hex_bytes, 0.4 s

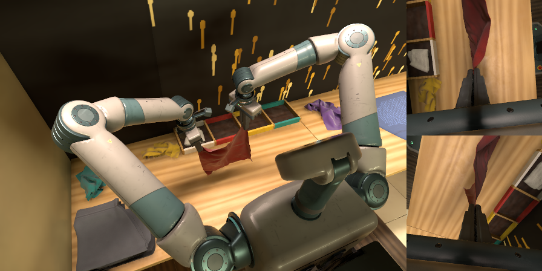R 171 755 756, 14 98 14, -62 -3 78, 2. L -23 806 678, 23 96 14, 38 5 -92, 2. Base. Camera 1097, -1 73 68, 100 1 0

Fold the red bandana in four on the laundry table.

8267608D688798DAB7FF77DE85A74679D5E9844FFF800800800
